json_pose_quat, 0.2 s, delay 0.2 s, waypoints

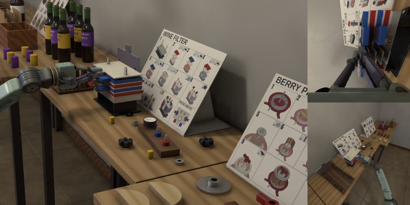R 717 -155 142, 89 45 1, 1 0 -100, 3. Base. Camera 876 -1866 655, 3 94 -34, 100 -2 3
{"arm": {"position": [0.717, -0.155, 0.142], "rotation": [0.603, -0.602, 0.367, -0.374], "gripper": 0.003}, "base": [0.000, 0.000, 0.000]}

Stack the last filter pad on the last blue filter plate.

{"arm": {"position": [0.707, -0.160, 0.142], "rotation": [0.600, -0.605, 0.369, -0.371], "gripper": 0.006}}
